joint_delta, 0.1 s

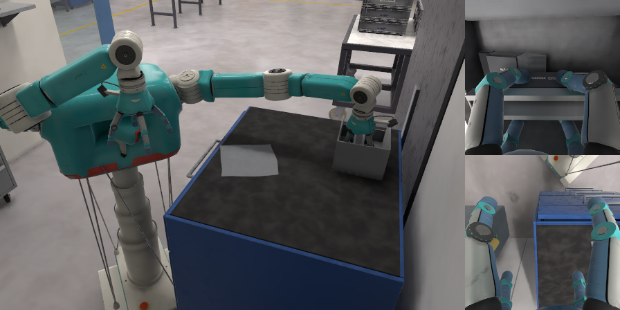R joints 115 19 -55 63 104 -115 -15, 418 25 219, 0 0 -100, 0 100 0, 126, tips 0 -73 123, 72 0 123, 0 72 123, -72 0 123. L joints 80 71 -62 32 -109 103 -26, 473 692 51, -14 21 -97, 99 1 -14, 43, tips 0 30 122, 29 0 123, 0 -26 123, -26 0 123. Torso joints 432. Camera 1213 -86 673, -76 34 -55, 41 91 0

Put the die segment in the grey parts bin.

R499502501504501500502500 L500504500510501504505503t500502500i502500500m500498500r498500500
